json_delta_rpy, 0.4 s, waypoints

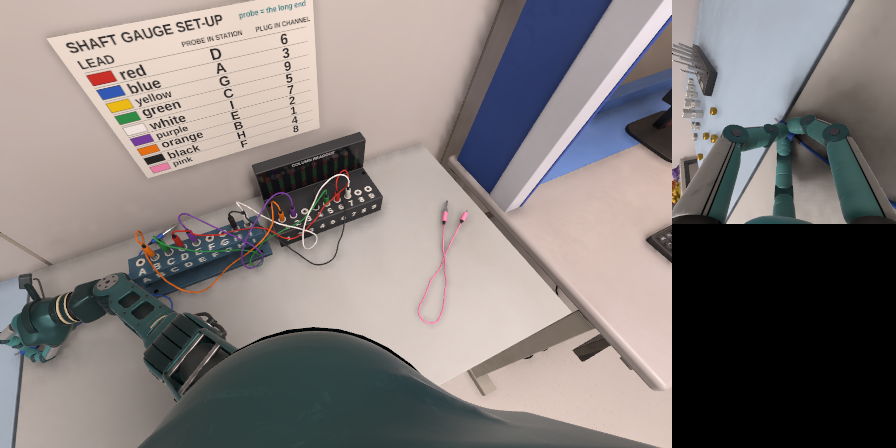R 379 581 877, -12 76 -64, 10 -63 -77, 4, tips 0 -3 147, 12 7 151, -12 7 151. Base. Camera 100 -14 1557, 55 -11 -83, -20 -98 0

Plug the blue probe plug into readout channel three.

{"arm": {"position": {"x": 0.0, "y": 0.1, "z": 5.3}, "rotation": {"roll": -0.1, "pitch": 0.0, "yaw": 0.0}, "grip": 0.00, "thumb": {"thumb_x": 0.0, "thumb_y": 1.9, "thumb_z": -1.2}, "index": {"index_x": -14.9, "index_y": -8.4, "index_z": -9.1}, "middle": {"middle_x": 14.9, "middle_y": -9.4, "middle_z": -9.3}}, "base": {"forward": 0.1, "left": 0.0, "turn_left": 0.0}}
